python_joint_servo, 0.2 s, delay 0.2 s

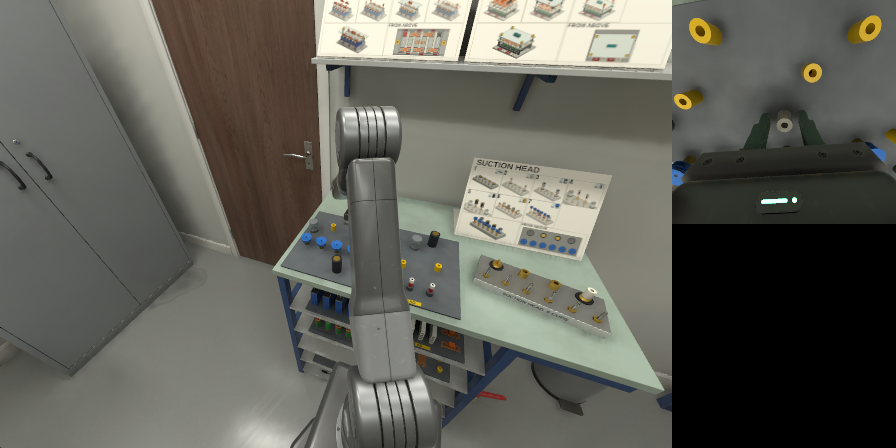R joints -27 49 77 0 54 29, 582 196 907, 0 0 -100, -3 -100 0, 41. Torso joints 480. Base. Camera -88 32 1533, 73 28 -63, 36 -93 0
arm.servo_j([-0.476, 0.847, 1.350, 0.000, 0.944, 0.508])
arm.gripper.move(0.041)
torso.move(0.480)
base.move(0.000, 0.000, 0.000)

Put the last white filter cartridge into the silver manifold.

arm.servo_j([-0.476, 0.846, 1.351, 0.000, 0.944, 0.508])
arm.gripper.move(0.011)
